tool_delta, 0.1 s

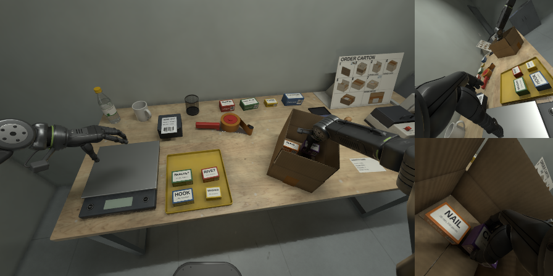R 466 594 472, 4 99 -15, 47 11 88, 43, tips 13 9 104, 17 65 105, 4 65 105, -11 64 102, -23 74 92. L -301 407 307, 21 97 15, -79 26 -56, 81, tips 12 10 103, 18 -89 104, 3 -90 105, -10 -90 102, -23 -88 86. Base. Head 0 49. Camera 1539, 0 75 66, 100 0 0

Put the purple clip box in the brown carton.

R502502523500500500485t502533492i500480495m500490497r500495499l501500500 L500500500t500500500i500500500m500500500r500501501l500500500 B500500500 E500500
